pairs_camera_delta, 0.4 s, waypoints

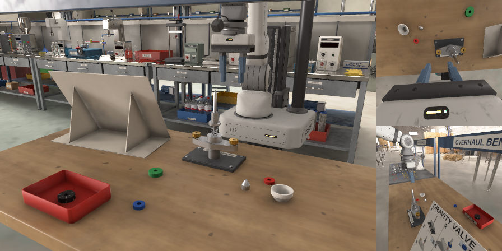R 124 -134 868, 2 95 31, -86 -14 48, 42. Base. Camera 420, -1 -95 -31

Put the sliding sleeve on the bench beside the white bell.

position x=-40 y=-1 z=+43 rotation rx=+0.2 ry=-0.1 rz=+0.2 | base forward=+0 left=+0 turn_left=+0.0
